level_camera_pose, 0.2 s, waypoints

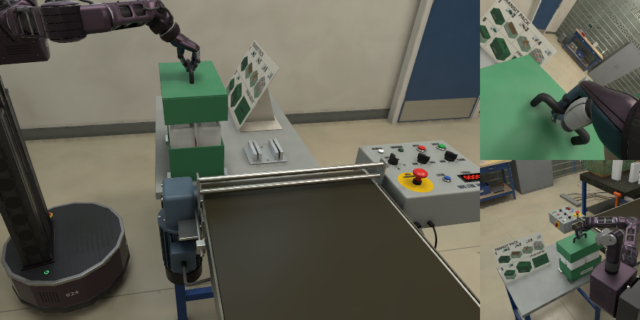R -148 382 1128, 2 100 1, 95 -3 30, 0, tips 13 34 103, 18 42 105, 4 38 102, -10 38 102, -23 46 91. Base. Camera 621, 2 54 84, 100 -3 0
R463595532502600501595497530000t500500500i500500500m500500500r500500500l500500500 B500500500

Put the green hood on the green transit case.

R464601531502600501595497530000t500526486i498482490m500497498r501496498l501498499 B500501500
